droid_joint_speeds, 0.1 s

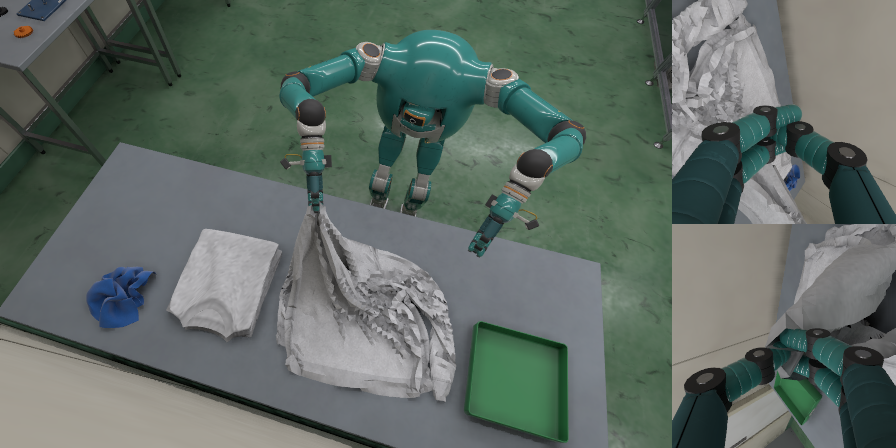R joints 114 62 -50 71 -103 69 15, 747 -208 382, 74 27 -62, -58 -21 -79, 0, tips 0 -3 142, 12 5 144, -12 8 145. L joints 119 65 -62 71 -96 64 16, 748 204 380, 74 -28 -62, 58 -21 79, 0, tips 0 -7 140, 12 5 143, -12 5 143. Torso joints 404. Base. Camera 1210 -27 1218, -45 -12 -88, -28 96 1

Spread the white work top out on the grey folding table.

[0.00, 0.00, 0.00, 0.00, 0.00, 0.00, 0.00, 1.00, 0.000, 0.000, 0.000, 0.000, 0.000, 0.000, 0.000, 0.000, 0.000, 0.00, 0.00, 0.00, 0.00, 0.00, 0.00, 0.00, 1.00, 0.000, 0.000, 0.000, 0.000, 0.000, 0.000, 0.000, 0.000, 0.000, 0.000, 0.000, 0.000, 0.00]
